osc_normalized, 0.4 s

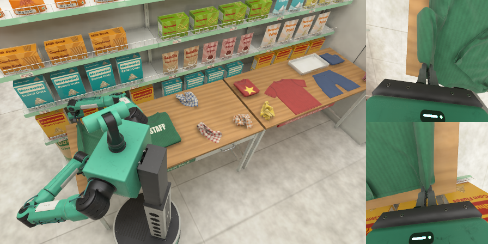R 688 -435 864, 10 2 -100, 77 64 9, 4. L 379 -30 901, 8 6 -100, -77 -63 -10, 5. Base. Camera -352 520 2359, 12 -62 -77, -97 -24 4

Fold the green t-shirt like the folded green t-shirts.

[-0.098, -0.094, 0.043, 0.072, -0.115, -0.002, 1.00, -0.218, -0.176, 0.073, 0.076, -0.105, 0.001, 0.93, 0.000, 0.000, 0.000]
